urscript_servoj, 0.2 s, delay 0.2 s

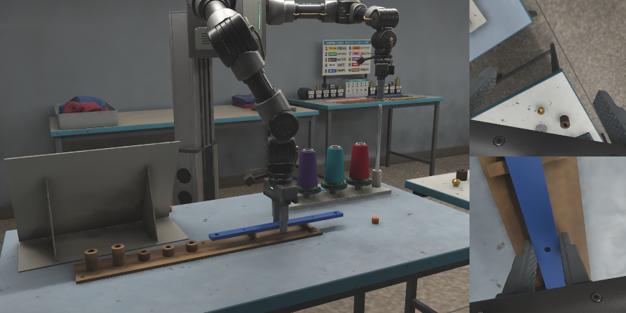R joints 57 55 -120 82 -31 -11 73, 360 -477 34, 0 1 -100, -69 73 0, 26. L joints 90 30 -102 84 -78 1 144, 573 263 323, 0 0 -100, 0 100 0, 110. Torso joints 937. Camera 649 -1589 485, -34 91 -22, 94 35 -2
servoj([0.9987, 0.9586, -2.0930, 1.4380, -0.5419, -0.1980, 1.2727]) # right
rq_move(196) # right
servoj([1.5751, 0.5319, -1.7860, 1.4682, -1.3598, 0.0259, 2.5097]) # left
rq_move(0) # left
set_torso([0.937])

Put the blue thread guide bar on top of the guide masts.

servoj([1.0604, 1.0121, -2.0754, 1.5390, -0.6155, -0.2309, 1.2929]) # right
rq_move(254) # right
servoj([1.5748, 0.5319, -1.7862, 1.4673, -1.3594, 0.0260, 2.5089]) # left
